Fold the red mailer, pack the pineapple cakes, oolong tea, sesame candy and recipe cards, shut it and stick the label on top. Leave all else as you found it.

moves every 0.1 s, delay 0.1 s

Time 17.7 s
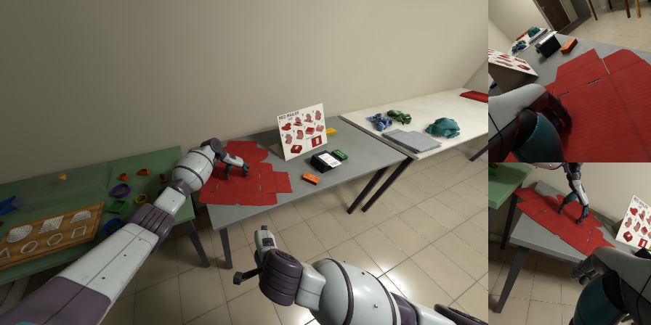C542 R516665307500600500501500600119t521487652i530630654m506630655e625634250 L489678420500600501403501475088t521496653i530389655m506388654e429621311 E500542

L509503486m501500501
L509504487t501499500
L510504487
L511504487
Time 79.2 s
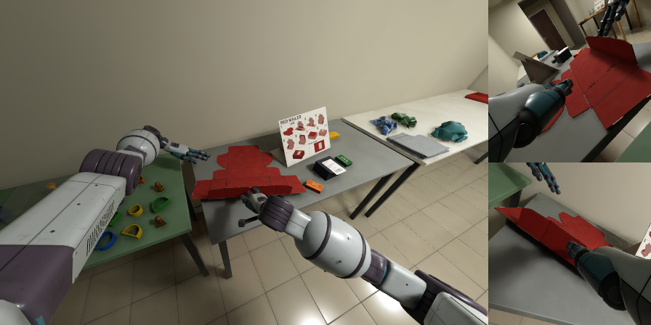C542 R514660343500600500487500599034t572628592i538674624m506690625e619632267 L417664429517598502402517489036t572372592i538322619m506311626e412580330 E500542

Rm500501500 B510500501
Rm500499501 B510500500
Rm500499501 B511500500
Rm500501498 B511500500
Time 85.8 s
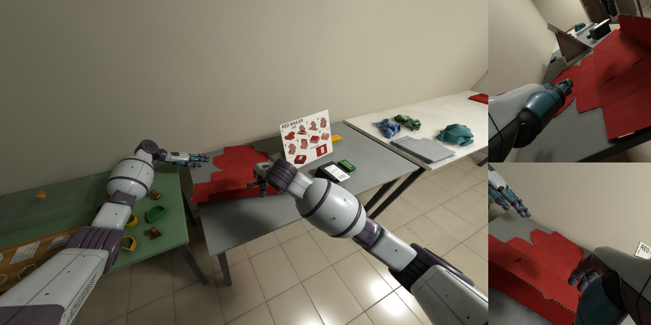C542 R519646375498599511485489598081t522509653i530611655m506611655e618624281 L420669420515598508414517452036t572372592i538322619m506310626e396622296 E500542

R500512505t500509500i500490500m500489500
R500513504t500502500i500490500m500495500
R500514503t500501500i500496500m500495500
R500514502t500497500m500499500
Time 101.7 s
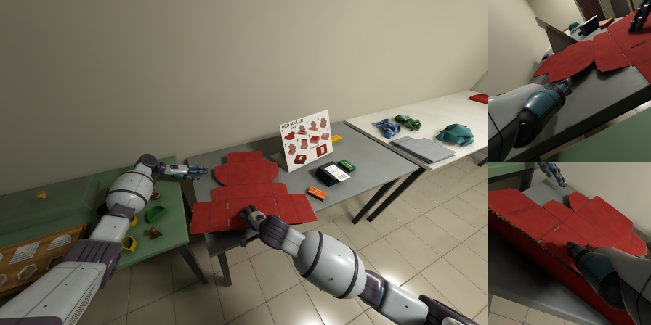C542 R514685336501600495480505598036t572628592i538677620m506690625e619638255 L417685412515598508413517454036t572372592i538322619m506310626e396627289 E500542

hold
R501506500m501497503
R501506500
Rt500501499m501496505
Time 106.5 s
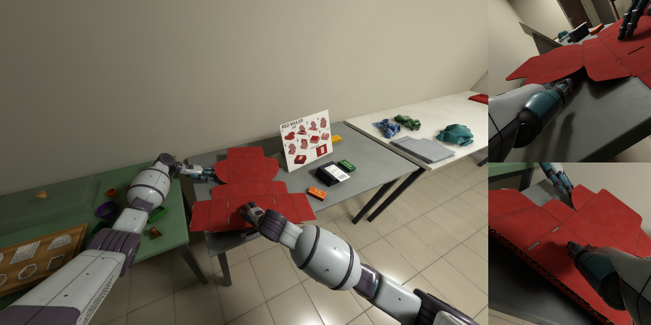C542 R513684341501600494479506598035t572628592i537677620m506689626e617638258 L436688416518598507408519465036t572372592i538323620m506310626e406627297 E500542

L509492498500506499500
L511494496500506499500
Rm499487513 L511495494500505499500
L511496493500504499500
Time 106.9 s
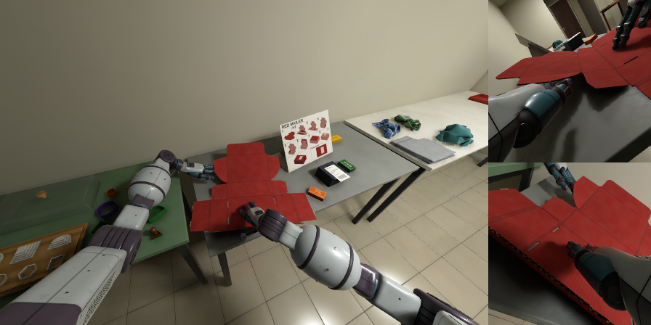C542 R513684341501600494479506598035t572628592i537677620m506689626e617638258 L440685414521598506406522474036t572372592i537323620m506310626e407626299 E500542

L511497493500504499500
L511498493500504500500
L511498492500504500500
L511498491500504500500
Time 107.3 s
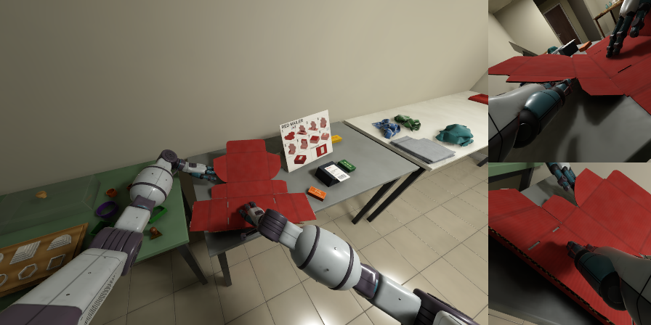C542 R513684341501600494479506598035t572628592i537677620m506689626e617638258 L444683412522597505405523478036t572372592i537323620m506310626e408627298 E500542

L510498490500504500500
L510496491500503500500
L509497490500503500500
L509498490500503500500i501499499
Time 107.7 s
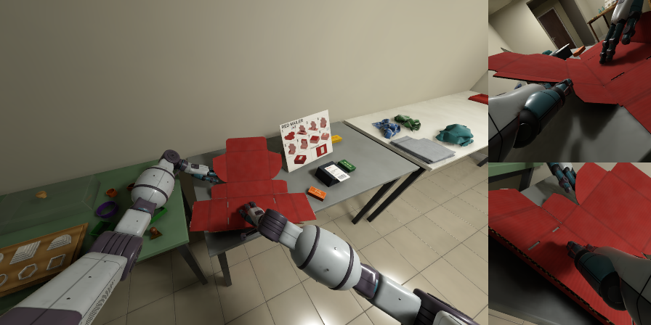C542 R513684341501600494479506598035t572628592i537677620m506689626e617638258 L448681407522597504404523483036t572372592i537323620m506310626e407630294 E500542

L508499491500503500500
Rm498488513 L507499493i502500499
L505499496500502500500i502500499
hold
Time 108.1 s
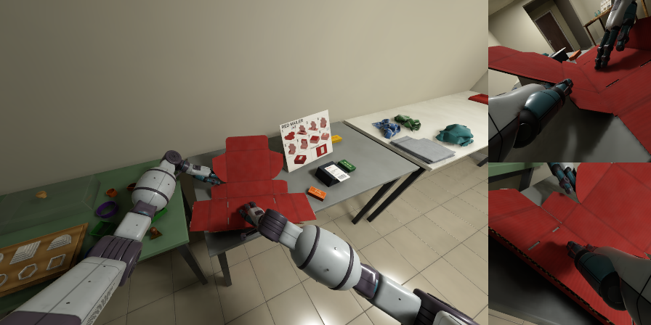C542 R513684341501600494479506598035t572628592i537677620m506689626e617638258 L451681404523597503404523486036t572372592i537323620m506310626e407631293 E500542

R502510499m499488512 Li502499499
Li502500500
R502509499 Li502500500
Rm499489511 Li502499499
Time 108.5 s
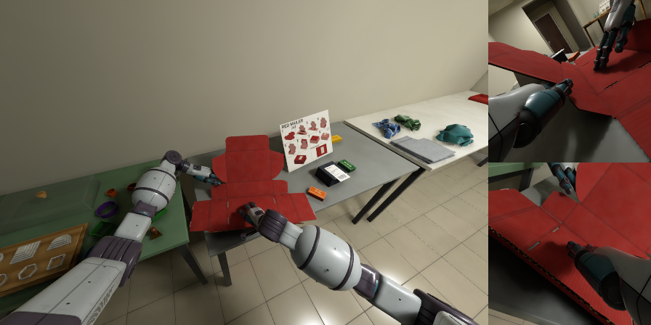C542 R513684341501600495479506598035t572628592i537677620m506689626e617638258 L451681403523597503404523487035t572372592i538323620m506310626e407631293 E500542

L501500499
L502498497501501500500i501499499
L503495495501502500500
L505492492500503501500
L505490490500504501500i501499499
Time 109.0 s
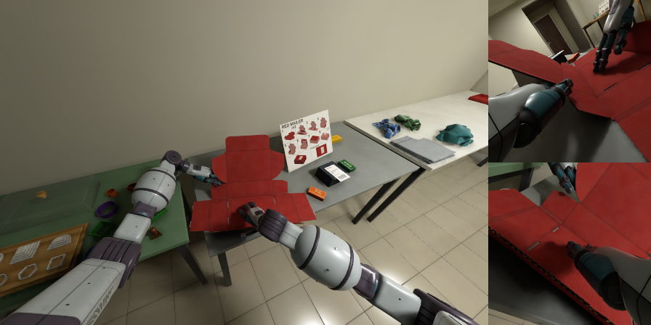C542 R513684341501600494479506598035t572628592i537677620m506690626e617638258 L452680402523597503404523488036t572372592i538323620m506310626e407632292 E500542

L505491488
Rm499488511 L504493487500502501500
L503494486500502501500
L502495486
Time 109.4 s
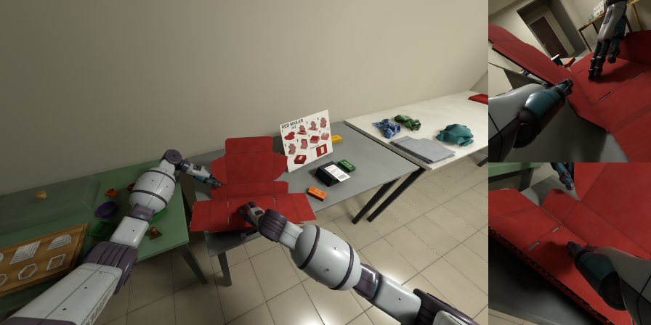C542 R513684341501600494479506598035t572628592i537677620m506690626e617638258 L453676397522598502403522491036t572372592i538323620m506310626e405633289 E500542

Rm499488512 L502497486500501501500
Rm499487513 L502497485
L502498485500501501500i502499498
L502499485
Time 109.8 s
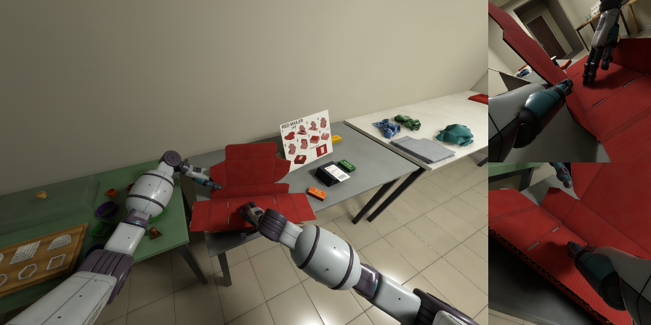C542 R513684341501600494479506598035t572628592i537677620m506689625e617638258 L454674391521598502403521491036t572372592i537323620m506310626e402635283 E500542

L502499485500501501500
Rm499487514 L501500485
L501501485500500501500i502499500
Rm499487513 L500503485i503500500
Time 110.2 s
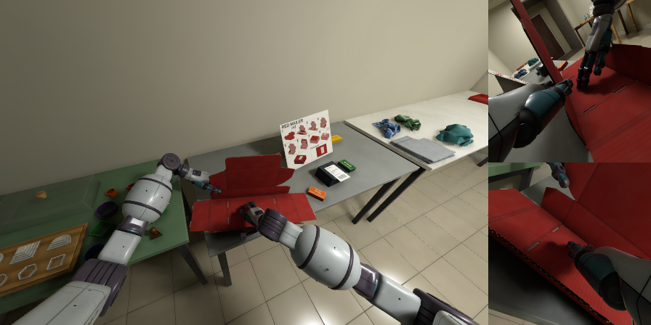C542 R513684341501600494479506598035t572628592i537677620m506689626e617638258 L455673385519598502402519491036t572372592i537323619m506310626e400638278 E500542

L501504486500500501500i503500500
L501504488
L501503491t502500500
L501502494i504500500
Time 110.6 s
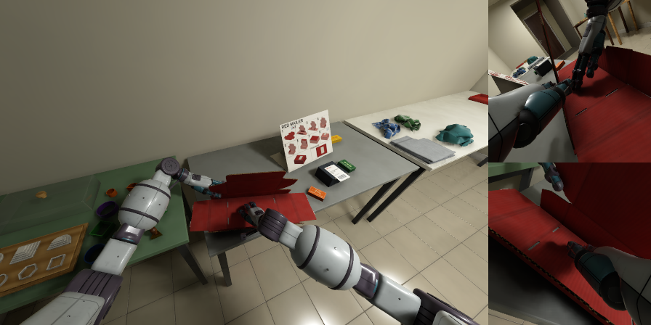C542 R513684341501600494479506598035t572628592i537677620m506689626e617638259 L455674379518598502402518490036t573373592i537322618m506310626e398640272 E500542

Rm499488512 L500501498500501500500t499499499
L500500500i505501501
Lt497498499
Lt498499499
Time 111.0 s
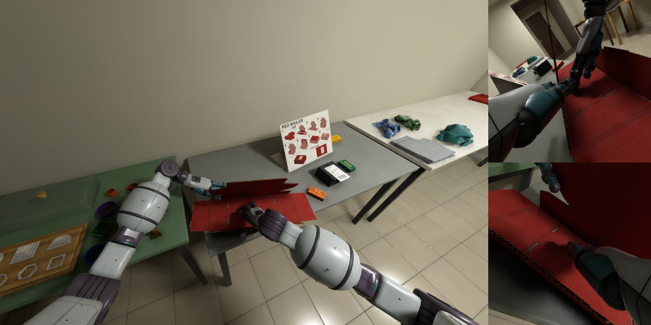C542 R513684341501600494479506598035t572628592i537677620m506689626e617638258 L455675377518598502402518490036t574373592i536322618m506310626e397640271 E500542

Lt498499500
Lt497499500
Rm499489512 Li505502502
hold
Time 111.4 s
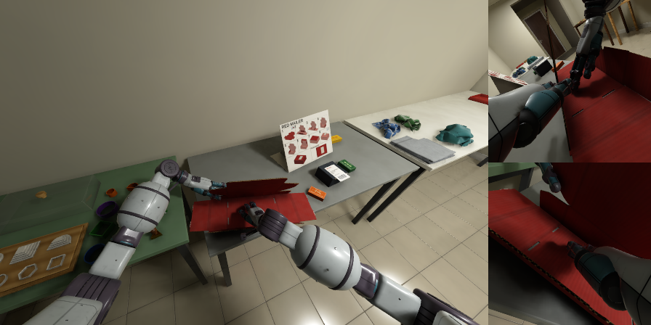C542 R513684341501600494479506598035t572628592i537677620m506689626e617638258 L455675377518598502402518490036t573372592i537322618m506310626e397640271 E500542

L500500500501501500500i506502502
Rm499490511 L500501499504501501500
Rm499490510 L500502499506500501500
L499503498507500501500
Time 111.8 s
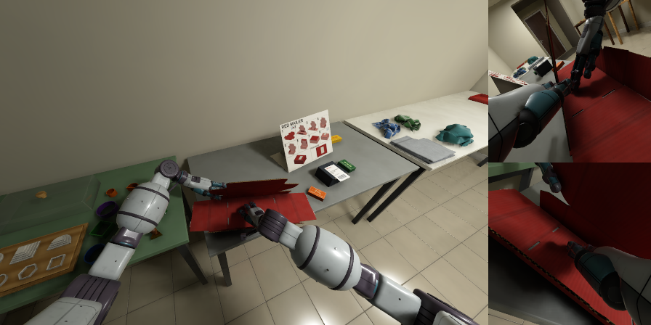C542 R513684341501600494479506598035t572628592i537677620m506690626e617638258 L455675377518598504402518490035t572372592i537322619m506310626e397641270 E500542

L499504498507500501500
Rm499489511 L499504498507500501500i504502502
Rm499488512 L499504499506500501500
L499504499506500501500i503503503
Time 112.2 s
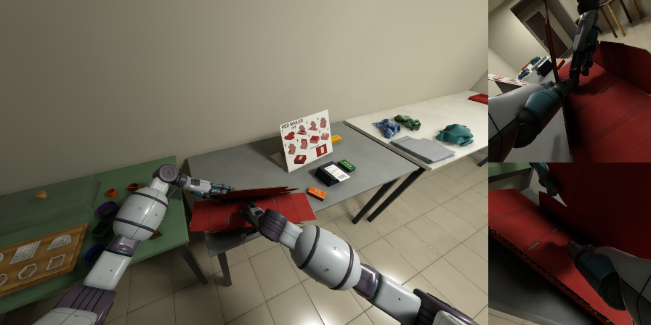C542 R513684341501600494479506598035t572628592i537677620m506690625e617638259 L455676377517598513402519489036t572372592i539322618m506310626e396643264 E500542

L499504499507500501500i502503503
L499504498507500502500t499499500
L499504499507500502500i501503504
L500504499507500501500
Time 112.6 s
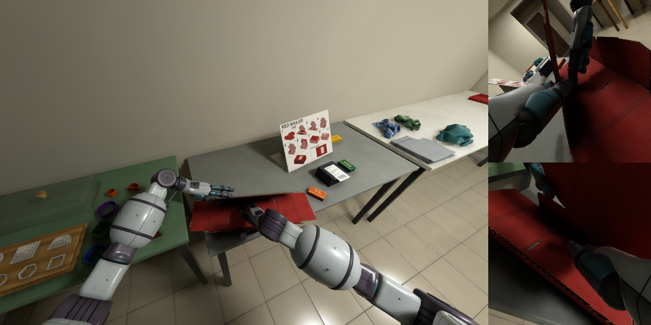C542 R513684341501600494479506598035t572628592i537677620m506690626e617638259 L454676376516596522402519490035t572372592i540322618m506310626e395644259 E500542

L500504499507500501500i500504505
L500505499506500502500t501500500
Rm499488511 L500504499506500502500t500500499
L500504499507500502500t501500500i501503503
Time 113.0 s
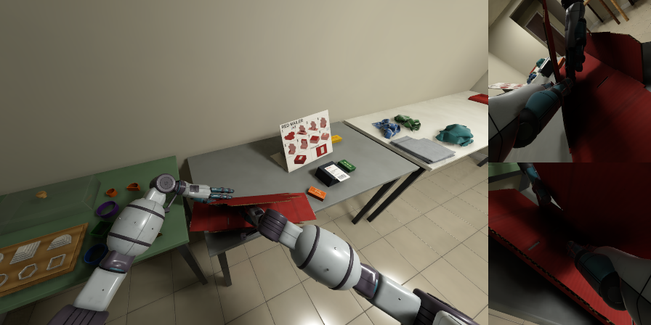C542 R513684341501600494479506598035t572628592i537677620m506690626e617638259 L454677376516594531402519491035t573372591i538323620m506310626e395646254 E500542

L500504499506500501500t496499500i501502502
Rm499487513 Lt492497501
Rm499488512 Lt495498501
Lt493497501i501501501
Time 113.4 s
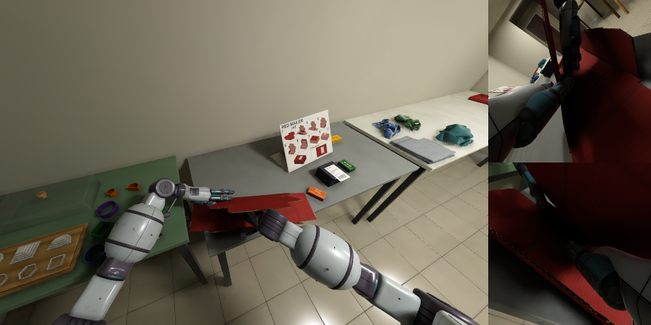C542 R513684341501600494479506598035t572628592i537677620m506690625e617638259 L454678375515591538402519492035t573372591i538324621m506310626e395647250 E500542

Rm499488513 Lt496499500
Lt499500500i501501501
Rm499486514 Lt502501500
Rm499487513 Lt504501500
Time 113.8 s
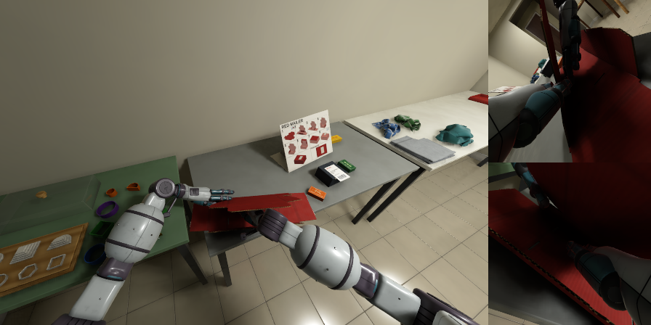C542 R513684341501600494479506598035t572628592i537677620m506690625e617638259 L454678376515591538402519492034t570371592i537323620m506310626e395647250 E500542

Lt502501500i502501501
hold
Lt498499500i502500500
hold
Lt498499500
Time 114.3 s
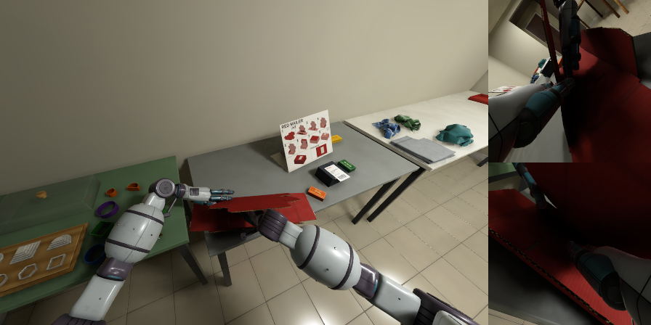C542 R513684341501600494479506598035t572628592i537677620m506689626e617638259 L454678376515591538402519492035t573372592i538323620m506310626e395647250 E500542

L500501501t498499500
Lt501500500
Rm499488513 Lt500500499
Lt501500500
Lt499500500
Rm499489511
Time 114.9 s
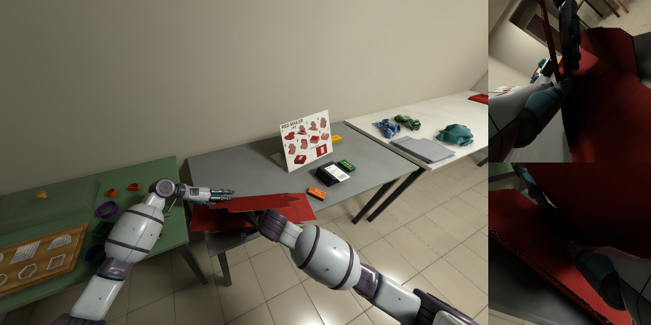C542 R513684341501600494479506598035t572628592i537677620m506690626e617638259 L454678376515591538402519492035t572372592i538323620m506310626e395647250 E500542

Rm499490511
hold
Rm499488511
Rm499485514
Rm499486513 Li501500500
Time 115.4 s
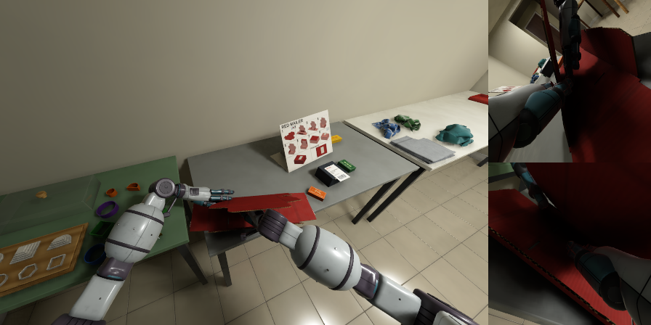C542 R513684341501600494479506598035t572628592i537677620m506690626e617638259 L454678376515591538402519492035t572372592i538323620m506310626e395647250 E500542

Rm499488511
Rm499489511
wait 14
Rm499488513
hold
hold
Rm499488512
Rm499489511 Li502500500
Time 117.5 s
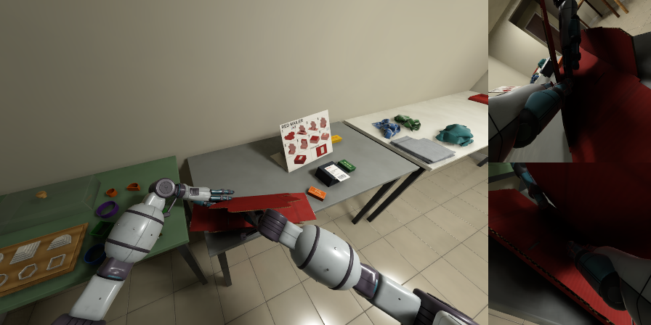C542 R513684341501600494479506598035t572628592i537677620m506690626e617638259 L454678376515591538402519492035t572372592i537323619m506310626e395647250 E500542

L500501502498500501500
Rm499488511 L500499503495500501500
Rm499488512 L500496505490501501500
L500494507486501501500
L499493508484501501500t499499500
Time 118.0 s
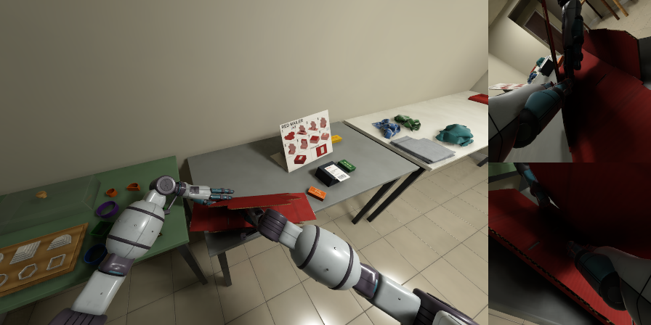C542 R513684341501600494479506598035t572628592i537677620m506690625e617638259 L454677376514594531402518491036t572372592i538323619m506310626e395646254 E500542

L499494507483501501500i501500500
L498492510484501502500t499499500
L498491514487501502500t500500499
L496491517491500502500t501500499
